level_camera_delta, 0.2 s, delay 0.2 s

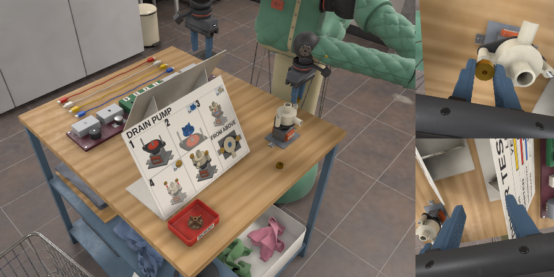R -22 617 1168, 0 100 0, -71 0 71, 55. L 322 792 1139, 1 100 0, -72 0 -70, 25. Base. Camera 948, 0 65 76, 100 0 0

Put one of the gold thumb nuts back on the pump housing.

R500500500 L500510501500500500493 B500500500
